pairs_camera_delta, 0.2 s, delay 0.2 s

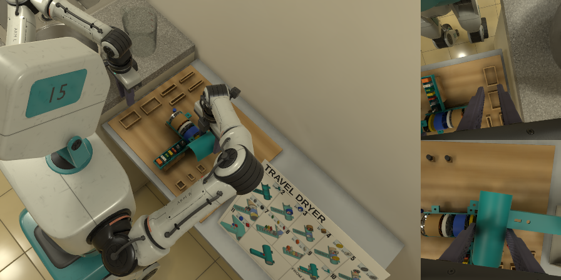R -2 3 1332, -7 47 88, 59 73 -34, 65. L -265 -136 1316, -8 46 89, -63 -71 31, 28. Base. Camera 1279, 7 -46 -89

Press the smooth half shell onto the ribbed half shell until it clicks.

R: position x=-8 y=-8 z=+3 rotation rx=-1.3 ry=+7.9 rz=+15.1 grip=-10 | L: position x=+0 y=+0 z=+0 | base forward=+0 left=+0 turn_left=+0.0
